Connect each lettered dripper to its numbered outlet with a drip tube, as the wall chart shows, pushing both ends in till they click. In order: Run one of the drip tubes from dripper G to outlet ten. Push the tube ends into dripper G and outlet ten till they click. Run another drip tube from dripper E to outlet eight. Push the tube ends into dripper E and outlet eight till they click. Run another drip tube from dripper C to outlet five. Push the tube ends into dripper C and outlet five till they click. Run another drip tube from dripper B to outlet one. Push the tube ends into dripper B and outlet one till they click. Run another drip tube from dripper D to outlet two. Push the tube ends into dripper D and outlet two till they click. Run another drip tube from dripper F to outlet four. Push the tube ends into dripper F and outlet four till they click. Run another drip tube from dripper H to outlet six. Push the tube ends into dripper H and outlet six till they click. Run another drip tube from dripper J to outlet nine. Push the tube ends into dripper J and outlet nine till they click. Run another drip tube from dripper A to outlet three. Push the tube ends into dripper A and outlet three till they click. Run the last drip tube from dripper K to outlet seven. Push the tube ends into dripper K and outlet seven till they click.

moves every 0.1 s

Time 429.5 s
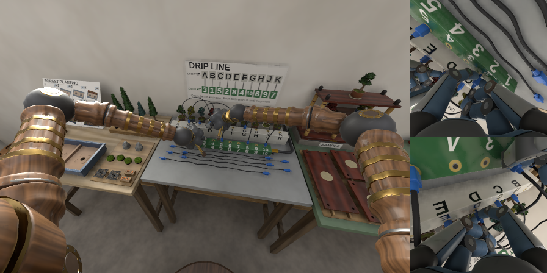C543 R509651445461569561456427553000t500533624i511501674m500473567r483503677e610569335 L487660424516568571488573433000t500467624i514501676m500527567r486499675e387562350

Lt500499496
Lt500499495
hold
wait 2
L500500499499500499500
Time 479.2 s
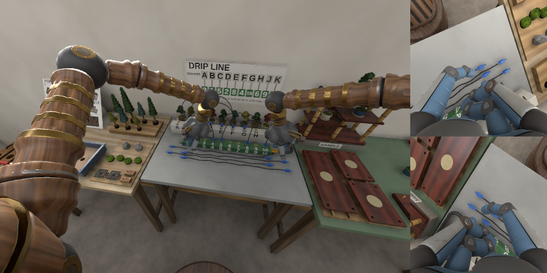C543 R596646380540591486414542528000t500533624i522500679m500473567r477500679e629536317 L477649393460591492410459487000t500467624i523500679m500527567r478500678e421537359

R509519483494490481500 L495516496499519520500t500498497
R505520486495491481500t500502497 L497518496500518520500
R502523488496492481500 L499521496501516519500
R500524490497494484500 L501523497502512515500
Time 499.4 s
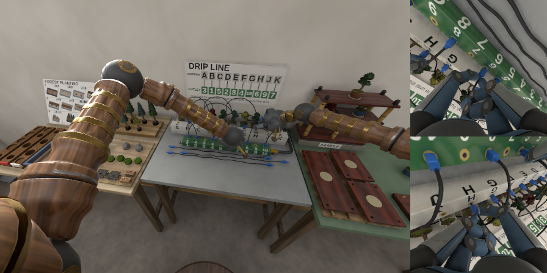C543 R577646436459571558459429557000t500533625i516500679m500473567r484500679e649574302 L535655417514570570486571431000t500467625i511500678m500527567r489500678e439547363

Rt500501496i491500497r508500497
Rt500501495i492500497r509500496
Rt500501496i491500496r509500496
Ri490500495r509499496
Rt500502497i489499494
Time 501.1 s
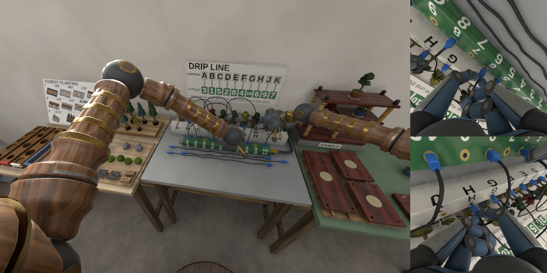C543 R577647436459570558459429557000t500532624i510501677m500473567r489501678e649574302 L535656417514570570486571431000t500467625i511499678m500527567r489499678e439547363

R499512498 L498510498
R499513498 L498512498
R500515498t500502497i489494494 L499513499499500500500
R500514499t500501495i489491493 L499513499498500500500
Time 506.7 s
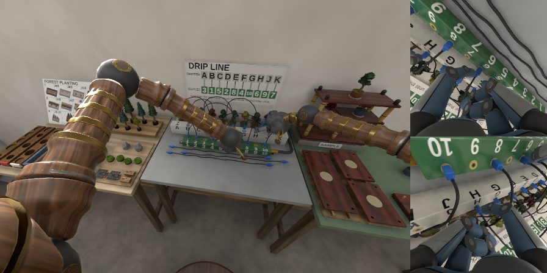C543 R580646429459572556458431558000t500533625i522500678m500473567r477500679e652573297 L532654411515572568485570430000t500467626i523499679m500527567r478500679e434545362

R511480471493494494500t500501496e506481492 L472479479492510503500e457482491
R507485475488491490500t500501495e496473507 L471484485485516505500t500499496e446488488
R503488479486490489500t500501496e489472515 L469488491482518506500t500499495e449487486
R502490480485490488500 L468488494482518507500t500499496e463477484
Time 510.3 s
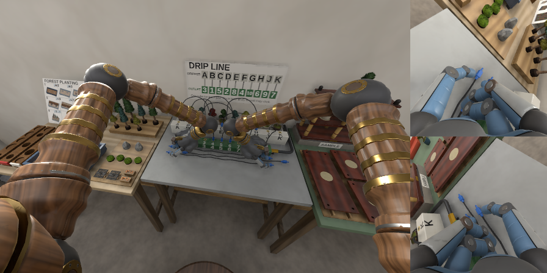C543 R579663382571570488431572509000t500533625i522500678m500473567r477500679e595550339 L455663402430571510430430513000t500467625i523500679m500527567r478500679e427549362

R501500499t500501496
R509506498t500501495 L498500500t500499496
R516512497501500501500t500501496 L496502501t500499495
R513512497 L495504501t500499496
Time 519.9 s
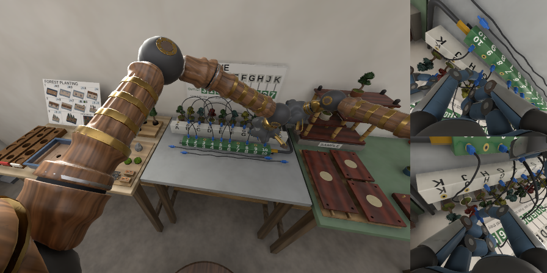C543 R596633430459571557458430558000t500532624i513500675m500473567r485500678e655565292 L570642405510582557484558420000t500468624i514500677m500527567r486501677e471532355

R497533497505500503500 L503534492523501495500e515533505
R495527502 L499528502515501496500e502542511
R495521503 L499522508507501498500e496541511
R496515502 L500515512e497530507
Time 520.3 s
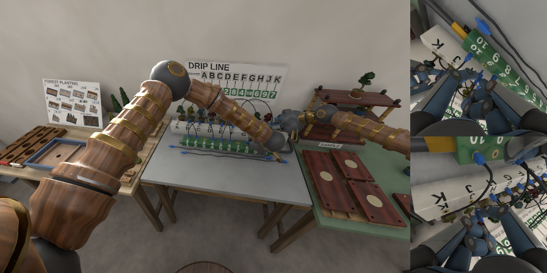C543 R595644431458569559459428556000t500532624i513500675m500473567r485500678e656574291 L571653407513570570487572431000t500467625i514500677m500527567r486501677e474545358

R498510502 L500511510e501518503
R499504501 L500504506
L499501501
hold
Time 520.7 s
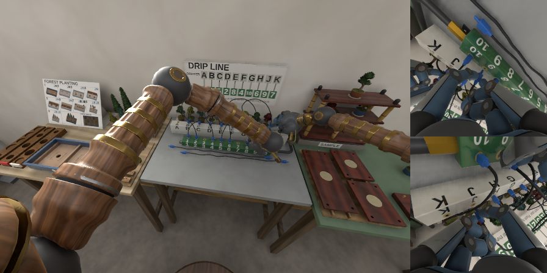C543 R595647432458569559459428556000t500532624i513500675m500473567r485500678e655577292 L572655409513569571486572432000t500467624i514500677m500527567r486501677e474550359

hold
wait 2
R498498499
L498499499
R498498499
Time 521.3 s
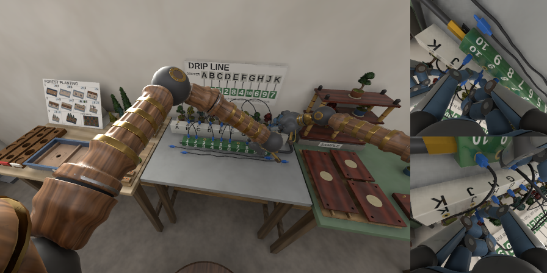C543 R595647432458569559459428556000t500532624i513500675m500473567r485500678e655576292 L572655410514569571486572432000t500468624i514500677m500527567r486501677e474550359

hold
hold
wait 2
R498503500503500497500 L500501499501500502500
R497506500505500495500 L500503500502500505500
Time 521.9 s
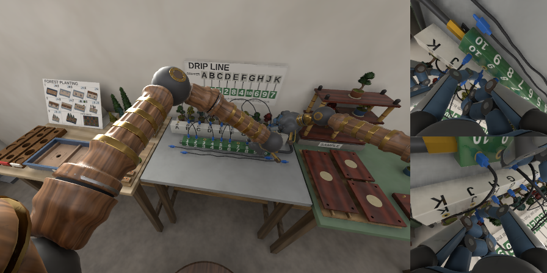C543 R595647432459569560458428555000t500532624i513500675m500473567r485500678e655576292 L572655410513569571485572432000t500467625i514500677m500527567r486501677e475550358

R498506500 L500504500
R499504499501500498500 L500503499
R498504499 L499503499
R498503499e497503505 L499504499
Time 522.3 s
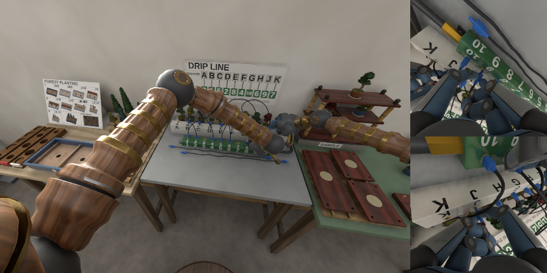C543 R594650432461569562455428553000t500532624i513501674m500473567r485500678e655576292 L572657410510569572483573433000t500467624i514500677m500527567r486501677e477552358

Re498504502
hold
hold
hold
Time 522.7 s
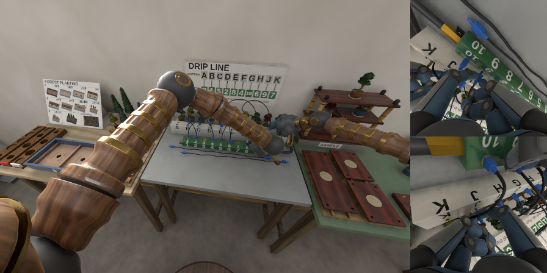C543 R595651432462569562455428553000t500532624i512501674m500473567r486500677e655576293 L572658410510569572483573433000t500468624i514499677m500527567r486500677e477552358

hold
R498500499 L499500499
R497501498 L499501498
R497502498 L499502498
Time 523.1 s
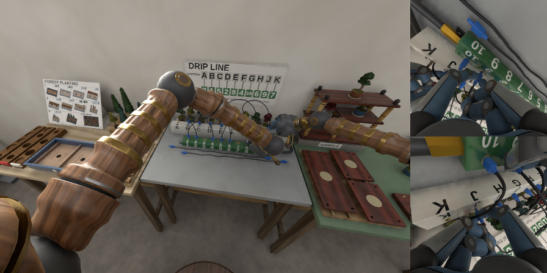C543 R594651432462569562455428553000t500532624i512501674m500473567r485501678e655576293 L572659410510569572483573433000t500467625i514499677m500527567r486500677e477553358

R498503499 L499503499
R498504500 L499504500
R498504500 L499504500
R498502499 L499501500
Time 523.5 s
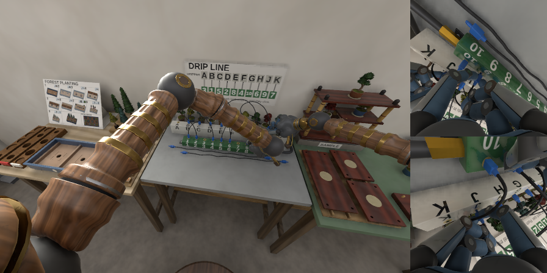C543 R594652432462568562455428553000t500532624i512502674m500473567r485502678e655577293 L572660410510569572483573433000t500468624i514498677m500527567r486499677e477554359

R498500499 L499499500
hold
R498500500
hold
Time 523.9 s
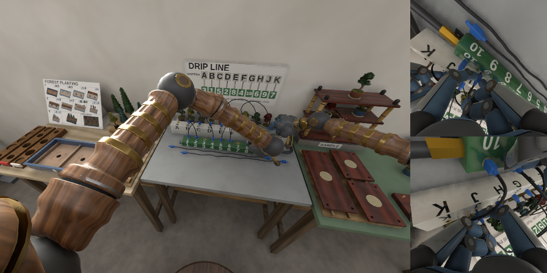C543 R594652432462569562455428553000t500532624i512501674m500473567r485502678e655577293 L572659410510569572483573433000t500467625i514499677m500527567r486499677e477553358

hold
Li506500500r494500500
Lt500499495
hold
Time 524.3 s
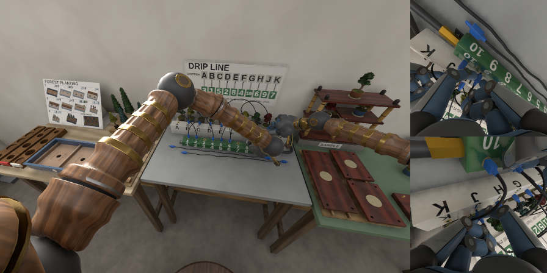C543 R594652432462569562455428553000t500532624i512501674m500473567r485501678e655577293 L572660410510569572483572433000t500468624i518499677m500527567r483499677e477554358

Li506500500r494500500
Lt500498496i505501501r495500501
Lt500498497i503501502r497501502
Lt500498497i500501502
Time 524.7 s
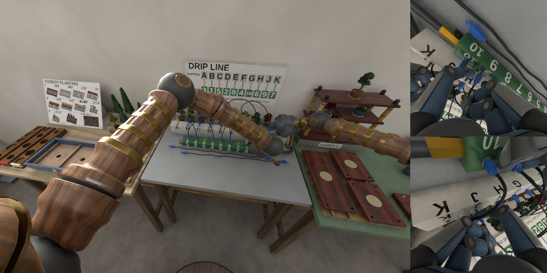C543 R594652432462569562455428553000t500532624i512501674m500473567r485501678e655577293 L572660410510569572483573433000t500467625i524500678m500527567r477500678e477553358

Lt500498497
Lr501500500
hold
hold
Rt500501495i506500500r494500500
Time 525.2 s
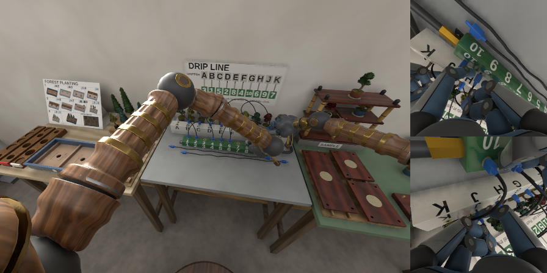C543 R594652432462569562455428553000t500532624i512501674m500473567r485501678e655577293 L572660410510569572483573433000t500467625i522500679m500527567r478500679e477553358

Lt500499496
Rt500502496 Lt500499495
Rt500502497i506500500r494499500 Lt500499496
Rt500502497i507499503r497499501
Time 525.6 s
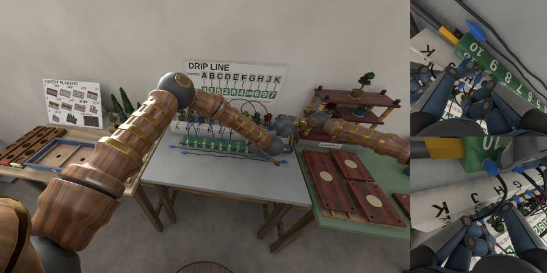C543 R594652432462569562455428553000t500532625i519501673m500473567r478501677e655577292 L572660409510569572483572433000t500467625i522500679m500527567r478500679e477553358

Rt500502497i504499503 Lt500498497
Ri499499502r500499501
Ri498500501
Rt500501495i499500502r501500500
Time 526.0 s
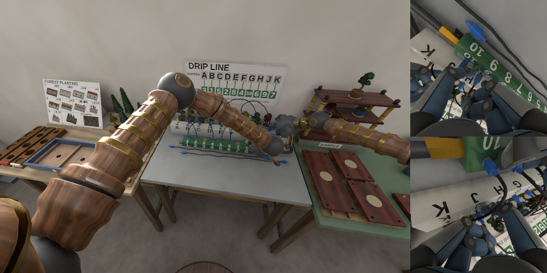C543 R594652432462569562455428553000t500533625i521500677m500473567r477500679e655577293 L572660409510569572483573433000t500467625i522500679m500527567r478500679e477553358

Ri501500502
Lt500499496
Rt500502496 Lt500499495
R499497499t500502497 L499498500t500499496
R498488500497500502500t500502497e497498506 L499490503498500497500e496496501
R498480502494501504500e495496508 L500483506496500495500t500498497e489491502
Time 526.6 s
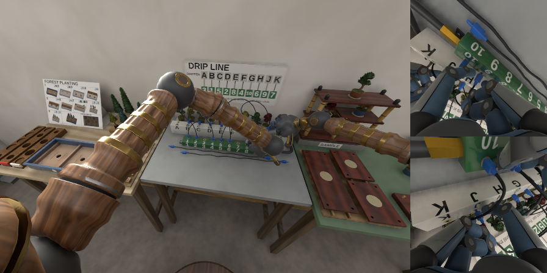C543 R594650432461569560456428554000t500533626i522500678m500473567r478500679e654576293 L572658410512569571484572433000t500467625i522500679m500527567r478500679e476552358

R498484501495500503500e496499506 L499486504
hold
Rt500501495
R499499500 L500499499
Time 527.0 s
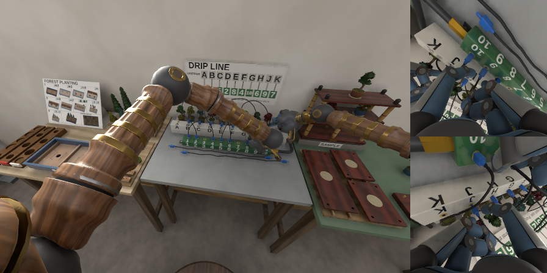C543 R594646432459571557458429557000t500533625i522500678m500473567r478500679e654574294 L572654411513571569486571431000t500467625i522500679m500527567r478500679e474549359

Lt500499496
Rt500502497 Lt500499495
Lt500499496i494500500r506500500
Rt500502497
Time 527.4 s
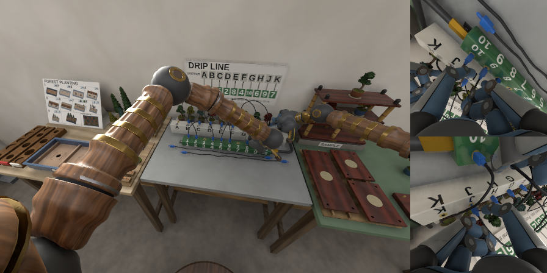C543 R594646432459571557458429557000t500533625i522500678m500473567r478500679e654574294 L572654411513571569486571431000t500467624i521500679m500527567r479500679e474549359

Lt500498497i494500500r506500500
Li492500498r508500498
Li491500497r508500497
Rt500501495 Li490500496r509500496
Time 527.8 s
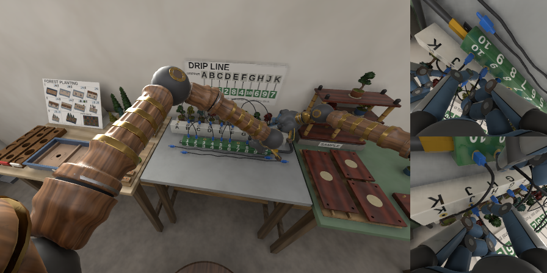C543 R594646432459571557458429557000t500533625i522500678m500473567r478500679e654574294 L572654411513571569486571431000t500467626i512500678m500527567r488500678e474549359

Li490500495r509500496
Lt500499496i489500494r510500495
Rt500502497 Li488500493r509500495
Li488501493
Lt500498497
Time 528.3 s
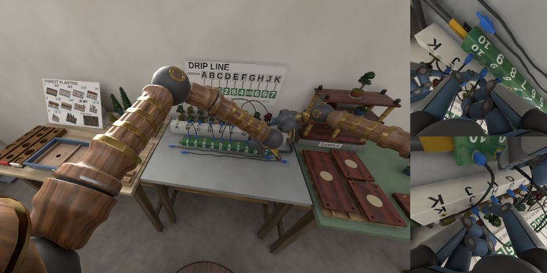C543 R594646432459571557458429557000t500533625i522500678m500473567r478500679e654574294 L572654411513571569486571431000t500467625i510500677m500527567r489500677e474549359

hold
Lt500499495
Ri494500500r506500500
Rt500501496
Rt500501495i494500500r506500500
Rt500501496i493500498r507500498
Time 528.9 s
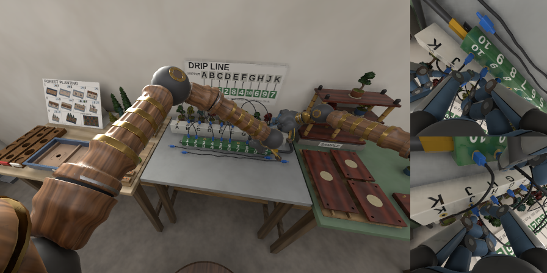C543 R594646432459571557458429557000t500533624i517500679m500473567r483500679e654574294 L572654411513571569486571431000t500468624i510500677m500527567r489500677e474549359

Ri492500497r508500497
Rt500502497i491500496r509500496
Ri491500496r509500496
Rr509499496
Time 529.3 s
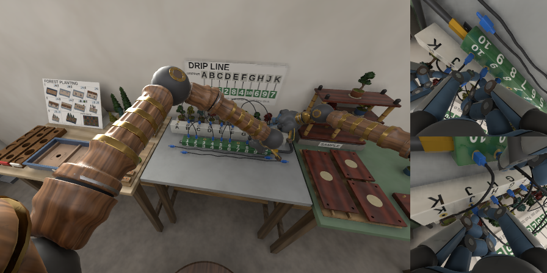C543 R594646432459571557458429557000t500533625i511500677m500473567r488500677e654574294 L572654411513571569486571431000t500468624i510500677m500527567r489500677e474549359

Ri491499496
Rt500501496i490499494
Ri488499493
R499499499t500501495
Rt500501496
R499501499 L499501499
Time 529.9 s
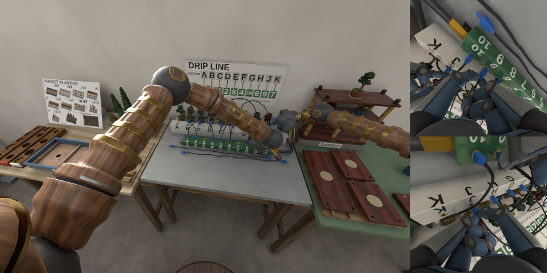C543 R594646432459571557458429557000t500532625i510500677m500473567r488500678e654574294 L572654411513571569486571431000t500468624i510500677m500527567r489500677e474549359

R500505499 L498506498500500499500
R500508499 L498509498
R500511498 L498512498
R500513498 L498513498
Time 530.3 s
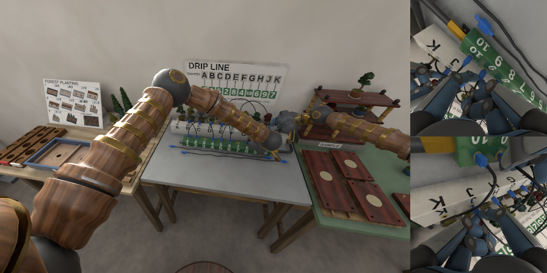C543 R594648433459570558459429557000t500532624i510504677m500473567r488504678e654576295 L573657411514570570487571431000t500468624i509496676m500527567r488496677e474552360

R500514499t500501495i489494494 L498514498t500498497
R500515499t500501496i489491494 L498513498i489509494
R500516498498500499500t500502497i489491493 L498513498t500499495i488509493
R499515499i488491493 L498513499t500499495i488509493
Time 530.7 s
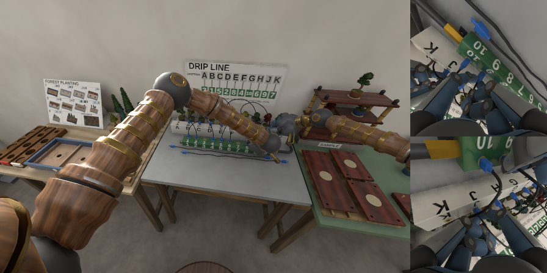C543 R595650433459570558459429557000t500532625i509506676m500473567r488507678e655579295 L573659412514570570487572432000t500467624i509493676m500527567r488492677e474554361

Li488509493
R499512500498500499500t500501495i489491493 Li488509493
hold
hold
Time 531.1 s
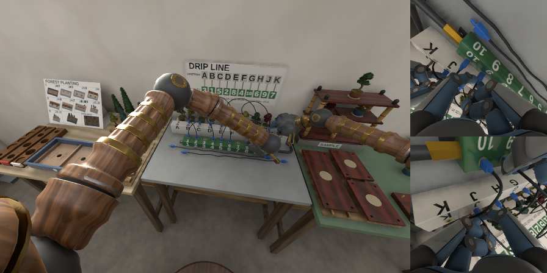C543 R595650433459570558459429557000t500532624i510507676m500473567r488508677e655579295 L573659412514569570487572432000t500468624i509491676m500527567r488490677e475555361

hold
hold
R497504502 L498503499497500501500
R496499503497500499500 L497497500
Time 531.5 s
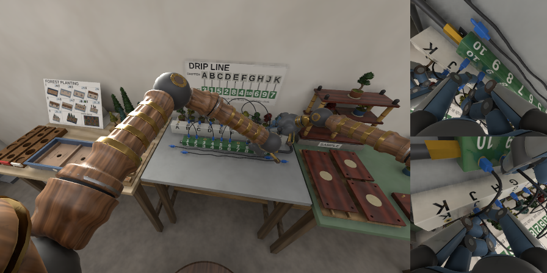C543 R595649433459571557459429557000t500532624i510504676m500473567r488505677e654578295 L573658412514571569486571431000t500468624i509493676m500527567r488492677e474554360

R496499502 L497497500498501501500
Le502496499
Lt500498497i490508494
Li489509494
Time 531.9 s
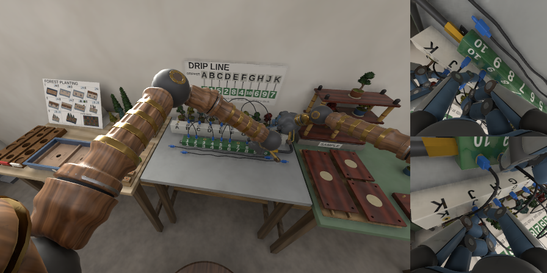C543 R594649432459572557458430558000t500532624i510501676m500473567r488502678e654576295 L572657411514571569485570430000t500467624i510497677m500527567r488496677e474552359

Rt500502497i494498498 Lt500499495i488509493
Rt500502497i494497499 Lt500499495
Ri494496499
Rt500501495i493495498 Li506505501r494500501
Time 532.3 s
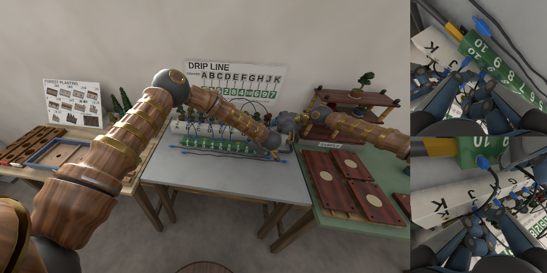C543 R594649432459572556458430558000t500533624i510501677m500473567r488502678e654576295 L572657411514571569486570430000t500468624i510498677m500527567r488497677e473551360

Ri491494496 Lt500498497
Ri488494493 Lt500498497
Li506501500r494500500
Lt500499495i506496500r494500500
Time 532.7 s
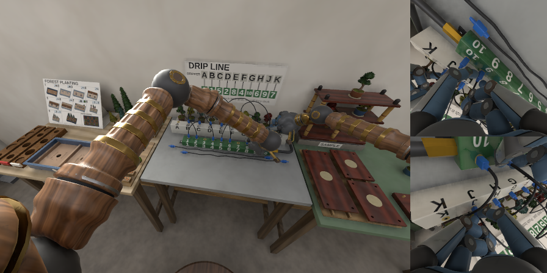C543 R594649432459572556458430558000t500532624i509500677m500473567r487502678e654576295 L572658411514572568485570430000t500467625i518502678m500527567r481497678e474552360

Li506495500r494500500
Lt500499495i505498500r496501500
Li502500500r498502501
Li500501501r499502501
Lt500498496r500502501
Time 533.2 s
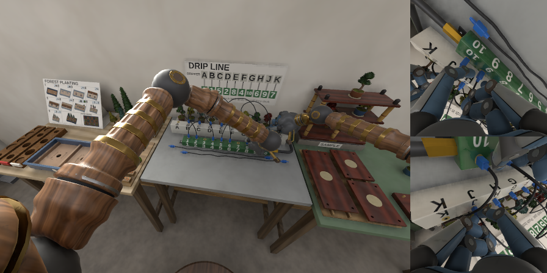C543 R594649432459572556458430558000t500532624i509500677m500473567r487502678e654576295 L572658411514572568485570430000t500468624i523499678m500527567r478498678e474552360

Lt500498497i499501501
Lt500498497
Lt500498497
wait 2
Rt500501495i506500501r494500501
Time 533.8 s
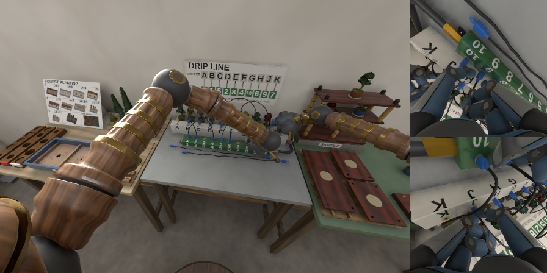C543 R594649432459572556458430558000t500532624i509500677m500473567r487502678e654576295 L572658411514572568485570430000t500467625i522500679m500527567r478499679e474552360

Lt500499495
Rt500502496
Rt500502497i506498500r494498500 Lr500501501
Rt500502497i506498500r494499500 Lt500498497r499501501
